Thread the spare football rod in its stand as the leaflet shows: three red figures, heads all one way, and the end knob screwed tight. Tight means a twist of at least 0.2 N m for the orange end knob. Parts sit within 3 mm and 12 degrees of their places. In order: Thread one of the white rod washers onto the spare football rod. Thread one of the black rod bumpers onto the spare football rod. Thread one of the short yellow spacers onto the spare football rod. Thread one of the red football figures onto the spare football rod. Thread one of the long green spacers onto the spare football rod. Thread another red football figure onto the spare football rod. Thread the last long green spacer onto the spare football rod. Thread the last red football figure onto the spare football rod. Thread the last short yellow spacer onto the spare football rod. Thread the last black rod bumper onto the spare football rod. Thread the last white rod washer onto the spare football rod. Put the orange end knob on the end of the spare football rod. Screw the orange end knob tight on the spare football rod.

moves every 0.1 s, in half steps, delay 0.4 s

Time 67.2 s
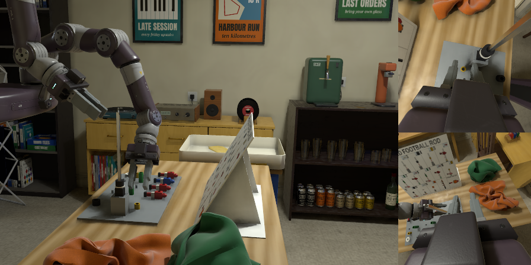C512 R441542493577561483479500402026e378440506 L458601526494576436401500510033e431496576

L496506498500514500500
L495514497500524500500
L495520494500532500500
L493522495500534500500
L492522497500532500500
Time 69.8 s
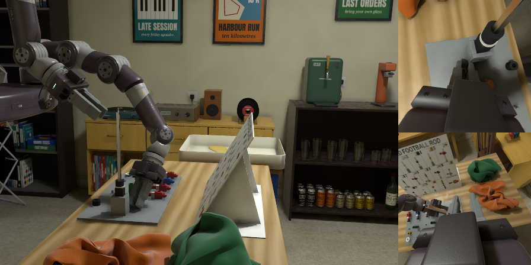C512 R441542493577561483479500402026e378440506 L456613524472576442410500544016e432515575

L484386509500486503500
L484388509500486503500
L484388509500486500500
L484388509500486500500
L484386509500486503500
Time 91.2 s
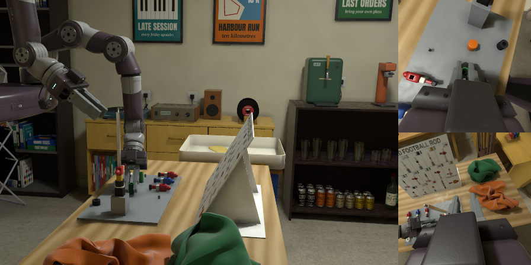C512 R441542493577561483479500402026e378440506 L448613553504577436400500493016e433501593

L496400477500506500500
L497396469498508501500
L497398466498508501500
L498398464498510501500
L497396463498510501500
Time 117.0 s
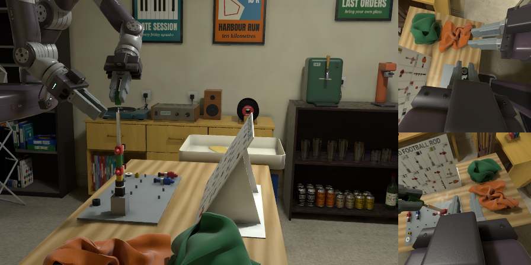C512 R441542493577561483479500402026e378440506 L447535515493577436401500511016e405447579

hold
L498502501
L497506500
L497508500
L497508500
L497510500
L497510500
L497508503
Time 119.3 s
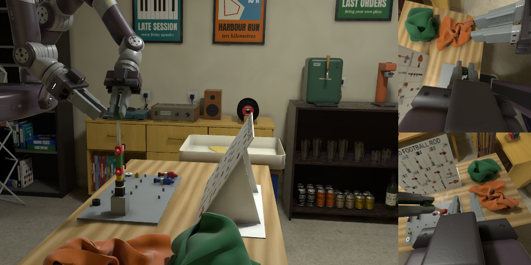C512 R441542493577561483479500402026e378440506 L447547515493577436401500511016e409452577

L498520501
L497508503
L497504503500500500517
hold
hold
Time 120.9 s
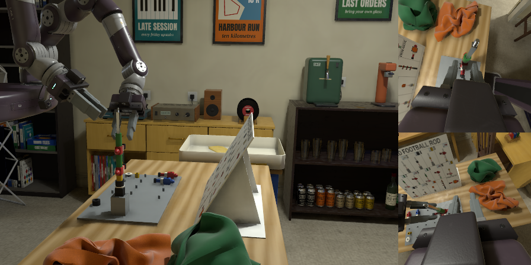C512 R441542493577561484479500402026e378440506 L448563525493577436401500510033e417461578

L524530556502462499500
L526530557500462500500
L526530557500464500500
Re498500501 L526530557500464500500e516516518
L524530558502462499500
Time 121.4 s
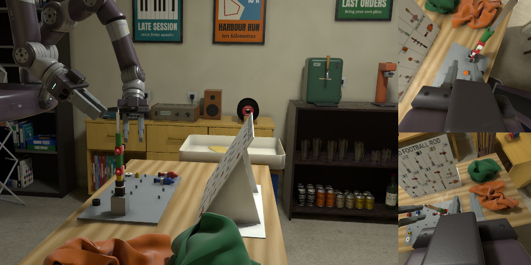C512 R441542493577561484479500402026e378440506 L454569539512577437402500482033e418462586

L524530558502462499500
L524528558502464499500
L525528560500464500500
L525530560500462500500
L524530558502462499500
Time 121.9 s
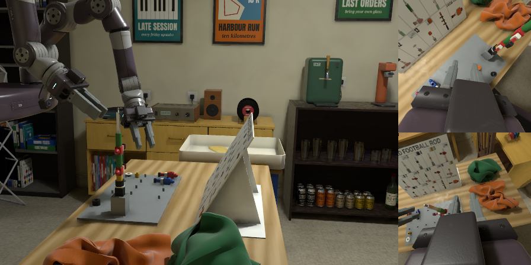C512 R441542493577561483479500402026e378440506 L461577555532577444414500449033e422466592

L524528558502462499500
L524528558502464499500
L523530560502464499500
L524530561500462500500
L524528558500462500500
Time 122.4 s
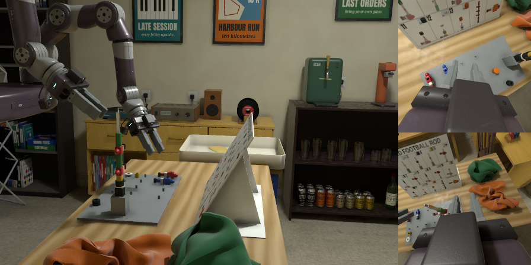C512 R441542493577561483479500402026e378440506 L468586571549577458436500423033e424473597

L523528560502462499500
L521528558502464499500
L520526554502466499500
L514520541502474499500
L508510528499482498500
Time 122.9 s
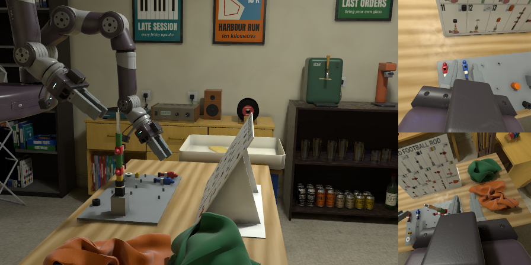C512 R441542493577561483479500402026e378440506 L474594587560577477465499406033e427481601

L505504515499490498500
L502502506502496499500
hold
hold
hold
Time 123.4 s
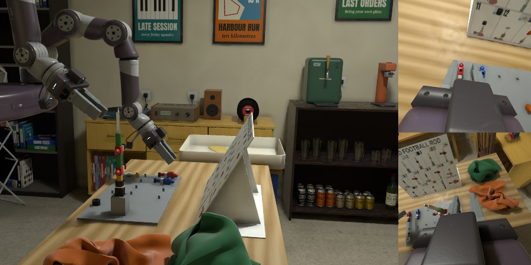C512 R441542493577561483479500402026e378440506 L479600599564577492488499401033e429487604

hold
hold
L497498497
hold
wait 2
L500516503
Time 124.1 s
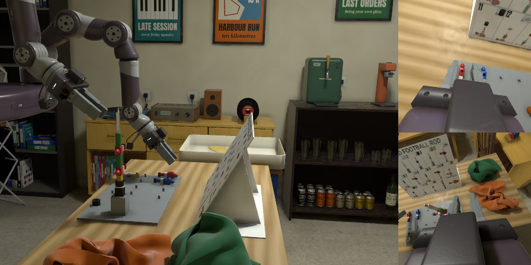C512 R441542493577561483479500402026e378440506 L479600599564576493489500401033e429488603

L500536503
L501548502
L498550501
L497538500
L497522500
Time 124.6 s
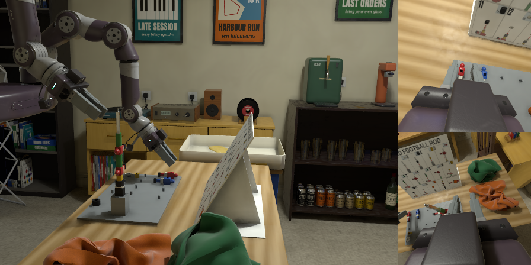C512 R441542493577561483479500402026e378440506 L479603599564576493489500401033e429490603

L497512500
hold
hold
L498500501500500500477
hold
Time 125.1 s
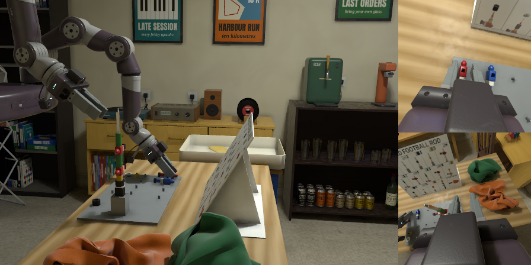C512 R441542493577561483479500402026e378440506 L479614599564576493489500401033e431501603

L497498500
hold
hold
hold
L497480500
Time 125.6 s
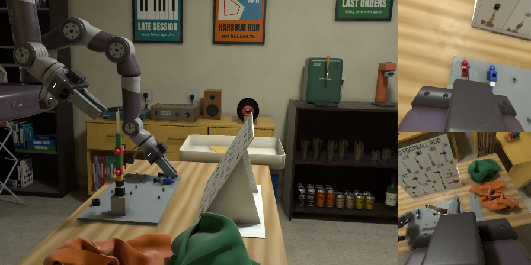C512 R441542493577561483479500402026e378440506 L479614599564576493489500401017e431501604

L497458497
L494434487500502500500
L490420477500506500500
L488430468500518500500
L486446459500530500500
L482448452498536501500
L478444445498538501500
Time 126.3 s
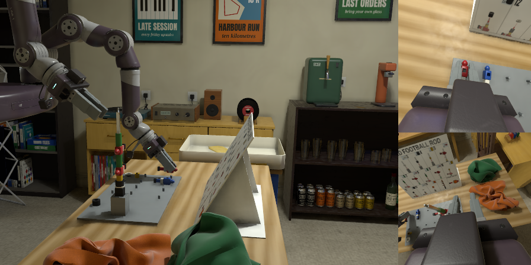C512 R441542493577561483479500402026e378440506 L479606598564577493489500401017e430493603

L476440439499540498500
L475440437499540498500
L473440439498538501500
L475442440498538501500
L475440440498538501500
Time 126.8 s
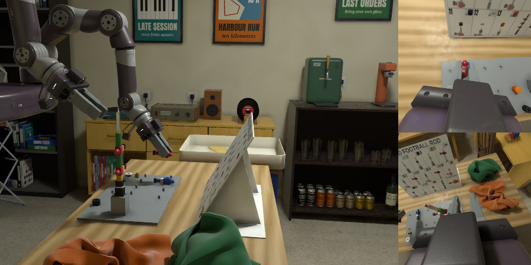C512 R441542493577561483479500402026e378440506 L474590587560577477464500407017e425478601

L473440441498538501500
L473440441500540500500
L473440441499540498500
L470440441497540500500
L470440441498538501500
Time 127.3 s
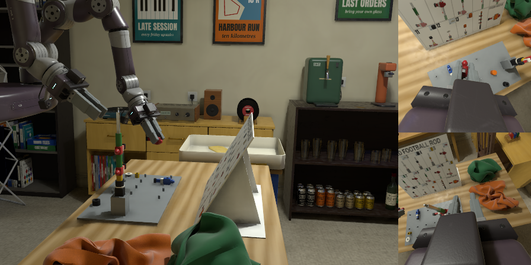C512 R441542493577561483479500402026e378440506 L468574570548577458434500425017e419464598

L472440443498538501500
L472442443498538501500
L472440443500540500500
L470440444500540500500
L471446448498538501500
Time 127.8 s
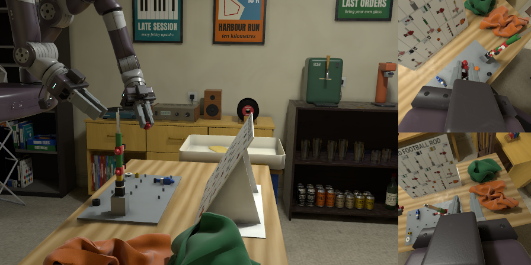C512 R441542493577561483479500402026e378440506 L461559554531577444412500452017e413452594

L474452454498538501500
L479464463500538500500
L482474470500534500500
L484476463497522500500
L484476451497510500500
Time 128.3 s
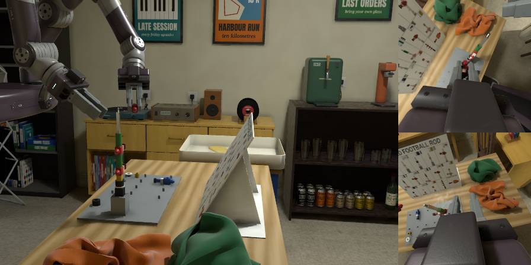C512 R441542493577561483479500402026e378440506 L454543539509577437401500485017e407445590

L483480441500504500500
L483488438
L488498447
L493502461
L497502479
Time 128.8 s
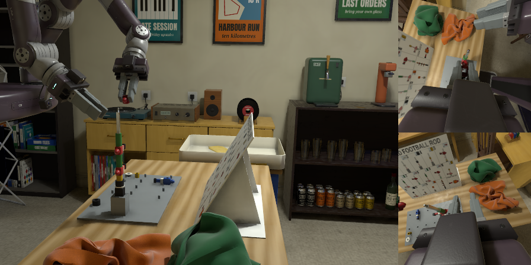C512 R441542493577561483479500402026e378440506 L449536528494577436400500510017e406445586

L498498491
hold
hold
hold
hold
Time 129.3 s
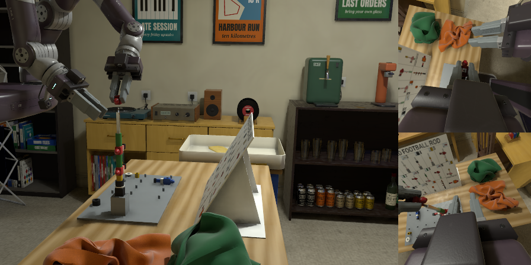C512 R441542493577561483479500402026e378440506 L447536515493577437401500511017e405447579

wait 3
L498500504
hold
L497498503
hold
hold
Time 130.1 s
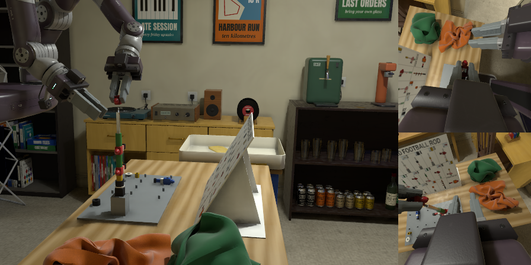C512 R441542493577561483479500402026e378440506 L447535515493577436401500510017e405447579

L498500501
L498506501
L497510503
L497510503
L498510501
L498510501
L497508503
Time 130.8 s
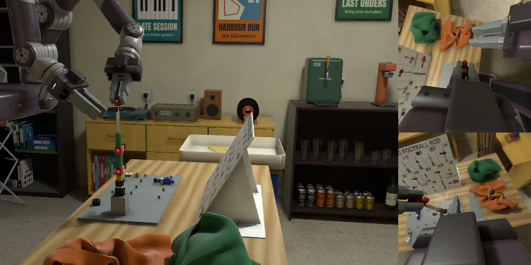C512 R441542493577561483479500402026e378440506 L447537515493577436401500510017e405447579

L497508503
L498510501
L498510501
L498506501
L497502503
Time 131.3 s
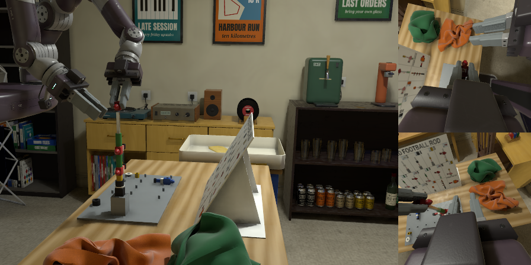C512 R441542493577561483479500402026e378440506 L447540515493577436401500510017e407448578

hold
hold
L498498501
L498508501
L498524501
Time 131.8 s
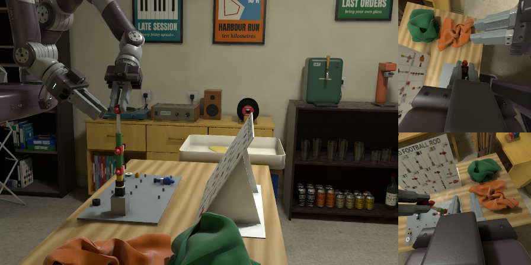C512 R441542493577561483479500402026e378440506 L447542515493577436401500510017e408450578

L498540501
L498550501
L498546501
L498528501
L497514503
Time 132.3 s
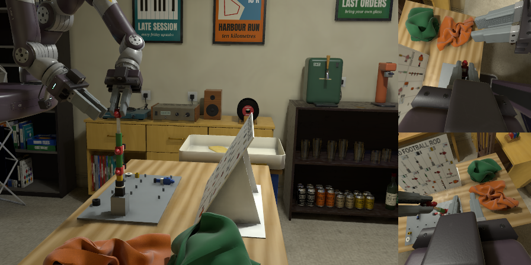C512 R441542493577561483479500402026e378440506 L447546515493577436401500511017e409451577

L497504503
L497500503500500500516
hold
hold
hold
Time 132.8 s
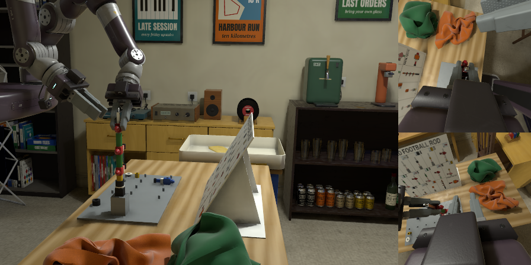C512 R441542493577561483479500402026e378440506 L447555515493577436401500511017e413457575

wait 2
L500494518
L503488540
L505486567
L505490588500498500500
L504500587500490500500
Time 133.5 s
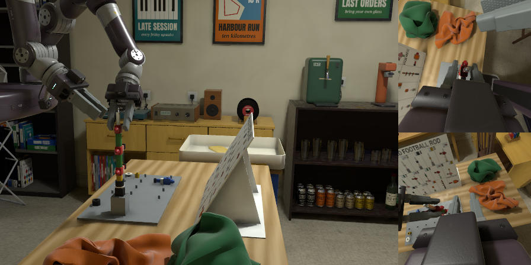C512 R441542493577561483479500402026e378440506 L447555515493577436401500511033e413457575

L503514574500484500500
L502528564500474500500
L500536558500466500500
L499544559501464502500
L499550567503464500500
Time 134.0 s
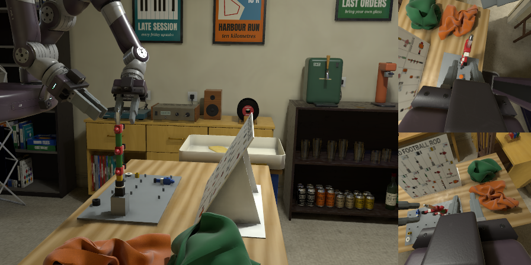C512 R441542493577561484479500402026e378440506 L448553533495576436400500507033e413452585

L499550569502464499500
L498552571502464499500
L499552569502464499500
L499552569500462500500
L496550569500462500500e521540530
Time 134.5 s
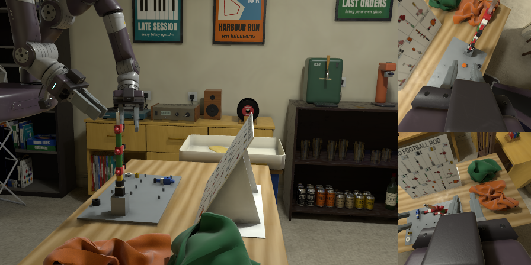C512 R441542493577561484479500402026e378440506 L449563550514576437402499478033e415455593

L496550569502464499500e521542530
L499552569502464499500e523546530
L499552569502462499500e522550534
Re504498499 L498550571502462499500e514552535
L498550571500462500500
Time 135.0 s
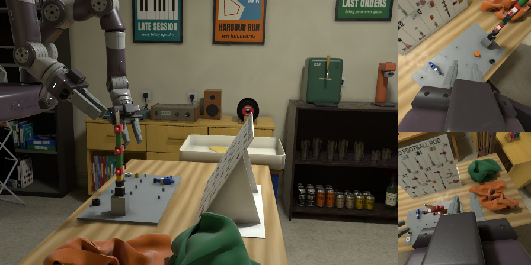C512 R441542493577561484479500402026e378440506 L448578568534576445416499446033e420465601

L499550569500464500500
L498548565502466499500
L497534548502474499500
L498520531502482499500
L497510515500490500500
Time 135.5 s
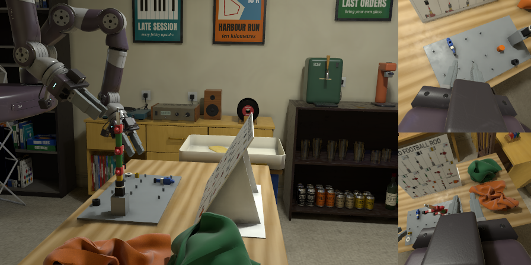C512 R441542493577561484479500402026e378440506 L448592587551576460439499421033e424479612

L498504507500496500500
L500500503
hold
hold
hold
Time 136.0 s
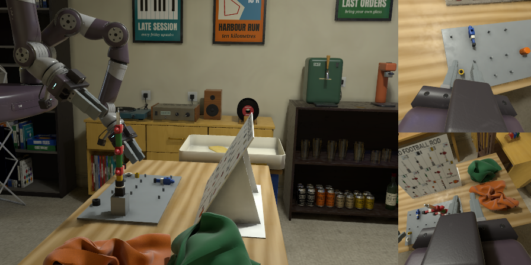C512 R441542493577561483479500402026e378440506 L447601599558576471456499410033e425488618

hold
L499498498
L499498496
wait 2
L498498501
hold
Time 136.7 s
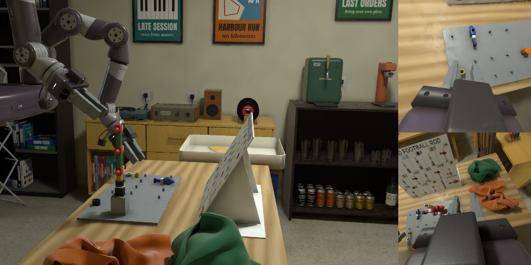C512 R441542493577561483479500402026e378440506 L447601599558577472456500410033e426489618

L498500501
L498516501
L498534501
L497548500
L497550500
L497538500
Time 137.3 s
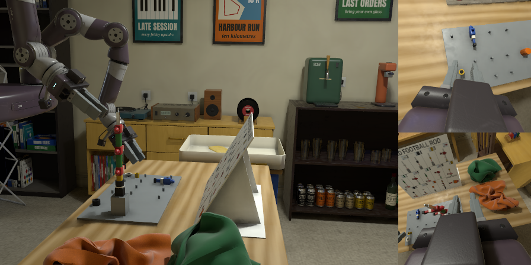C512 R441542493577561483479500402026e378440506 L448601599558576472456500410033e426489618

L497522500
L497510500
L497504500
hold
L498500501
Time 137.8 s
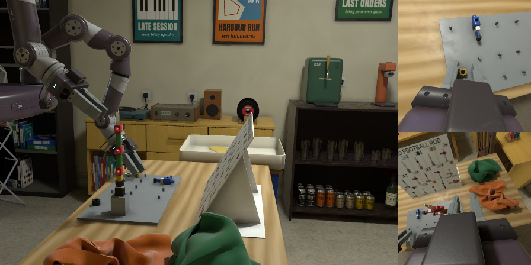C512 R441542493577561483479500402026e378440506 L448612599558576471456500410033e427501618

L498500501500500500477
hold
hold
hold
hold
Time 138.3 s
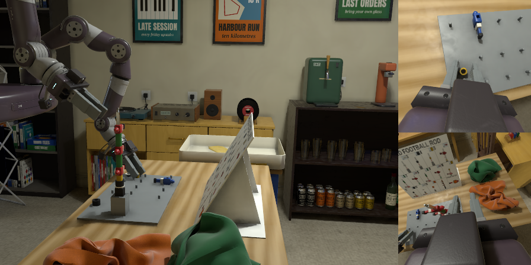C512 R441542493577561483479500402026e378440506 L448614599558576472456500410033e427502618

L499498498500500500494
hold
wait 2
L498478501
L499454498
L497432487500502500500
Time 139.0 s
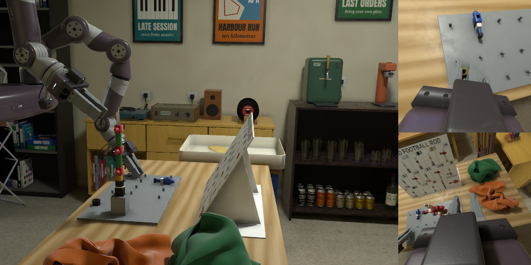C512 R441542493577561483479500402026e378440506 L448614599558577472456500410015e428502618

L498420473500508500500
L500422455500522500500
L500430439500534500500
L501430428500538500500
L500424421497540500500
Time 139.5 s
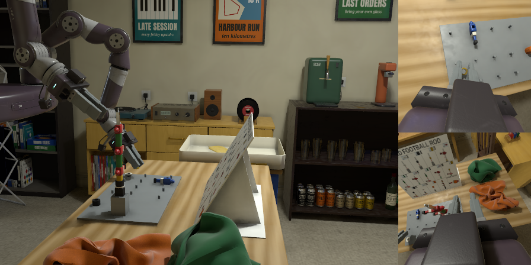C512 R441542493577561483479500402026e378440506 L448603598557577471456500410015e427493617

L497422418497542500500
L496422419500542500500
L497420420500540500500
L497420420498540501500
L497422420498540501500
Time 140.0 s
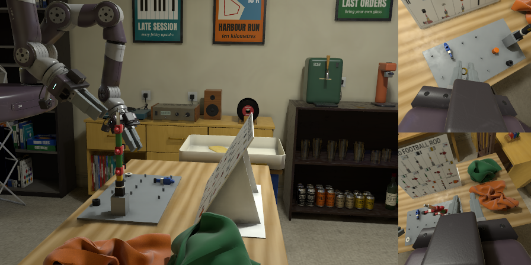C512 R441542493577561483479500402026e378440506 L448584580546577456431500428015e422472607

L499422422497542500500
L497422423497542500500
L496422422498540501500
L496422422498540501500
L497422426500540500500
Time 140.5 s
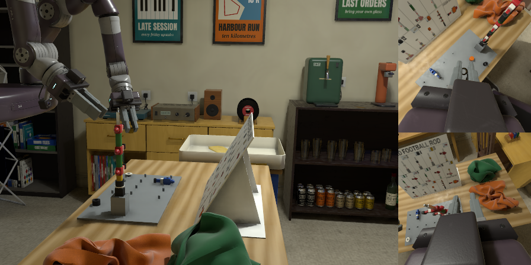C512 R441542493577561483479500402026e378440506 L448563559527577442409500458015e412454597

L494438439500540500500
L494456450498538501500
L493468453497526500500
L495472449499514498500
L494478439
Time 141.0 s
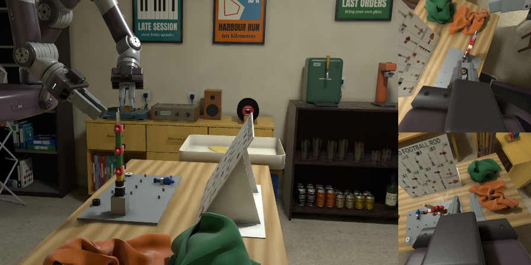C512 R441542493577561483479500402026e378440506 L448543538505577436400500493015e405444591

L493486434
L494496444
L496502459
L496502477
L496500490
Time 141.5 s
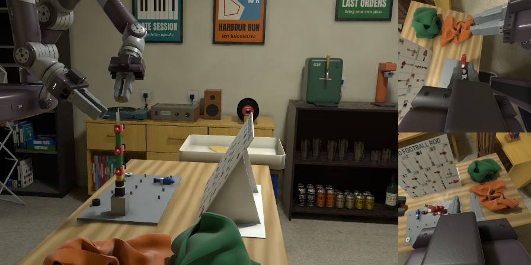C512 R441542493577561483479500402026e378440506 L447536523494577436401500510015e405445584

hold
hold
hold
hold
hold
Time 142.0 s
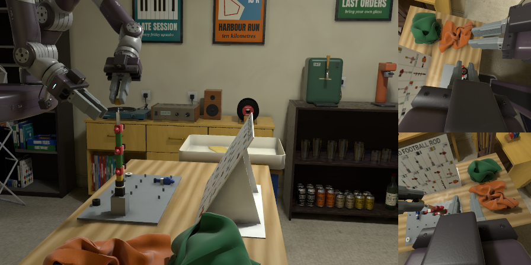C512 R441542493577561483479500402026e378440506 L447536515494577436400500510015e405447579

L498498504500502500500
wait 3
L498502501
L497506500
L497508500
L496510501
L496510501
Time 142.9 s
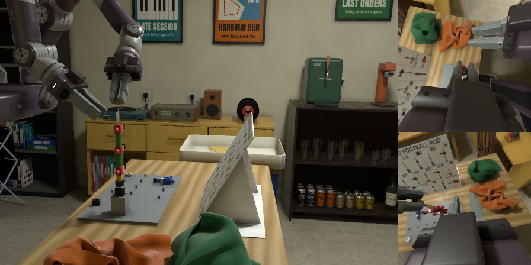C512 R441542493577561483479500402026e378440506 L447536515493577436401500511015e405447579

L498510501
L498510501
L498510501
L497508503
L497508503
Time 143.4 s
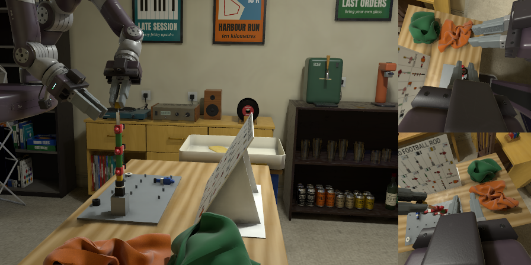C512 R441542493577561483479500402026e378440506 L447539515493577436401500511015e406448578

L497510503
L498506501
hold
hold
L497508503
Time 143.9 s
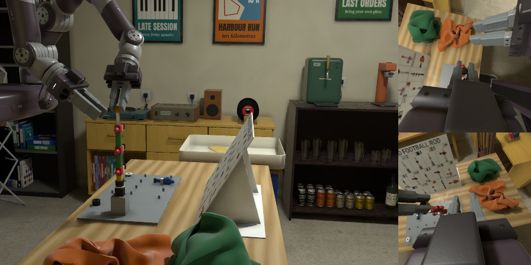C512 R441542493577561483479500402026e378440506 L447542515493577436401500511015e407450578

L497520503
L498524501
L498522501
L498518501
L498512501
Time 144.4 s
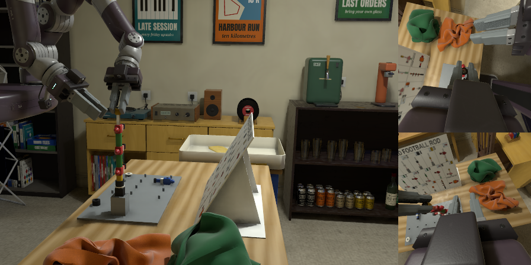C512 R441542493577561483479500402026e378440506 L447544515493577436401500511015e408451577

hold
L497500503500498500518
L497500503
hold
hold
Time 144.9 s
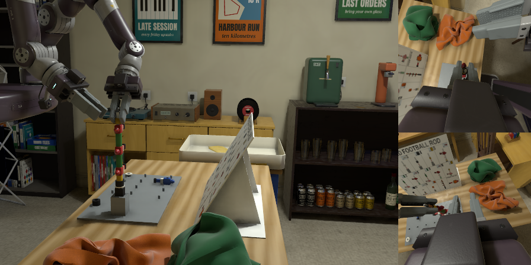C512 R441542493577561483479500402026e378440506 L447549515493577436401500511015e410454576

hold
hold
L501494520
L503488543
L503484571
L503486590500500500507
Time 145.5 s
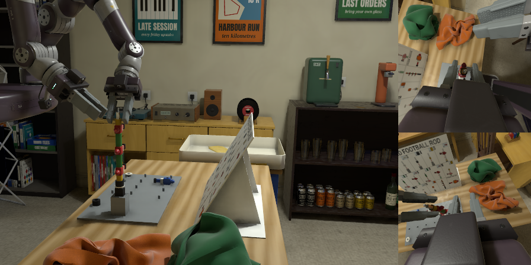C512 R441542493577561483479500402026e378440506 L447550515494577436400500510033e410454576

L494516587500498500500
L480552568500494500500
L467578532500492500500
L460592500501492502500
L458598486503492500500
